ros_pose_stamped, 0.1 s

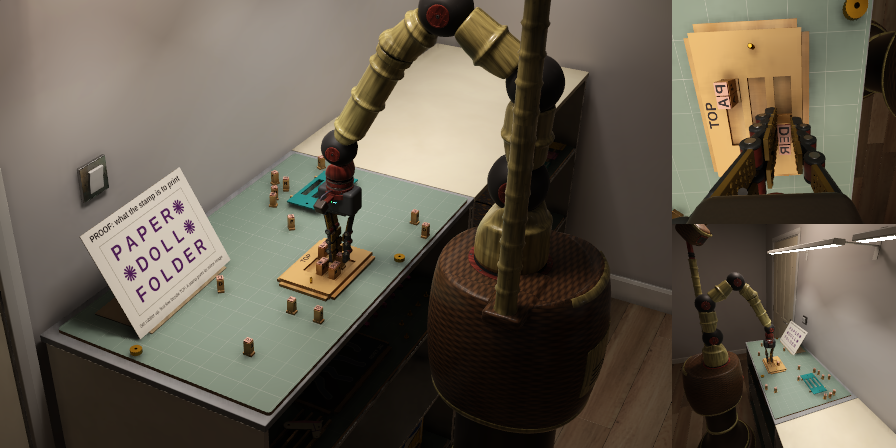R 434 41 985, -1 0 -100, -100 2 1, 15. Base. Camera -510 1759 2228, 42 -75 -51, -87 -49 0
pose: {position: {x: 0.4336, y: 0.0413, z: 0.9848}, orientation: {x: 0.701, y: -0.713, z: -0.003, w: 0.006}}
gripper: {position: 0.0152}
base: {forward: 0.0000, left: 0.0000, turn_left: 0.000}

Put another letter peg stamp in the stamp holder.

pose: {position: {x: 0.4347, y: 0.0430, z: 0.9781}, orientation: {x: 0.701, y: -0.713, z: -0.002, w: 0.005}}
gripper: {position: 0.0095}
base: {forward: 0.0003, left: 0.0001, turn_left: 0.000}
